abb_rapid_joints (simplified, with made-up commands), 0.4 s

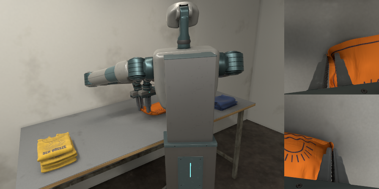R joints 69 -14 -91 97 70 -96 73, 370 224 54, 0 0 -100, -59 81 1, 3. L joints 66 58 -86 119 70 -79 -81, 497 297 14, 3 -4 -100, 59 -80 5, 16. Torso joints 722. Base. Camera -946 118 665, 93 10 -34, 8 -99 -8
T_ROB_R: MoveAbsJ [69.0,-13.7,-91.3,96.8,70.1,-95.6,73.3], v10, fine, tool0;
T_ROB_R: g_MoveTo 2.7;
T_ROB_L: MoveAbsJ [65.8,57.8,-86.5,119.2,69.5,-78.6,-81.2], v10, fine, tool0;
T_ROB_L: g_MoveTo 16.2;
Set_torso [722.4];
Set_base [0.0,0.0,0.0];

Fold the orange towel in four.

T_ROB_R: g_MoveTo 5.1;
T_ROB_L: MoveAbsJ [65.5,57.3,-86.3,118.7,69.3,-77.7,-81.1], v20, fine, tool0;
T_ROB_L: g_MoveTo 7.2;
Set_base [-0.1,0.1,0.0];
